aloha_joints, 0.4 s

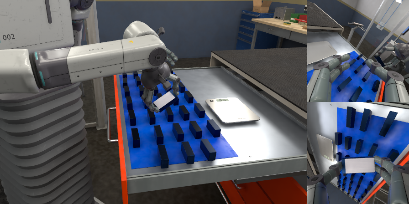R joints 69 8 -74 73 -103 68 -6, 519 191 180, 5 46 -89, -43 -79 -44, 69, tips 0 -42 145, 12 43 147, -12 43 147. L joints -29 2 43 133 -105 60 -118, 406 395 246, 90 -28 -33, -13 -91 39, 38, tips 0 28 145, 12 -27 147, -12 -27 147. Torso joints 414. Camera 879 -396 514, -51 73 -45, 82 57 1
[-0.509, 0.043, 0.750, 2.329, -1.828, 1.048, -2.058, 0.30, 0.000, 0.028, 0.145, 0.012, -0.027, 0.147, -0.012, -0.027, 0.147, 1.196, 0.146, -1.296, 1.267, -1.805, 1.189, -0.097, 0.54, 0.000, -0.042, 0.145, 0.012, 0.043, 0.147, -0.012, 0.043, 0.147, 0.414]

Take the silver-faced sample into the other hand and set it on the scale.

[-0.492, -0.033, 0.697, 2.338, -1.946, 0.978, -1.983, 0.31, 0.000, 0.028, 0.145, 0.012, -0.027, 0.147, -0.012, -0.027, 0.147, 1.129, 0.046, -1.244, 1.183, -1.799, 1.048, 0.093, 0.43, 0.000, -0.011, 0.138, 0.012, 0.018, 0.143, -0.012, 0.017, 0.143, 0.415]
